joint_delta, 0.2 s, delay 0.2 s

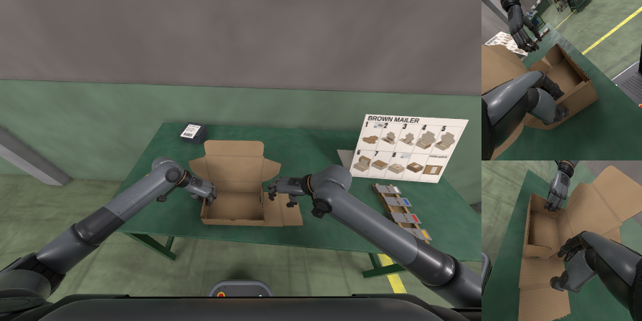R joints -2 57 -25 137 53 -60 -8, 412 -153 114, 1 1 -100, 54 84 1, 46, tips 17 16 123, 26 78 125, 6 78 124, -15 78 121. L joints 12 49 -30 117 77 -72 -52, 434 143 60, 0 0 -100, 4 100 0, 3, tips 17 -37 123, 24 -56 125, 6 -57 124, -13 -57 121. Torso joints 764. Base. Head 0 49. Camera 127 0 666, 66 0 -75, 0 -100 0

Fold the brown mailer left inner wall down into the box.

R499558567426765530222501t500500500i500499500m500500500r500500500 L501497497494497502499497t504473487i499516493m500508496r500506498 B500500500 E499500
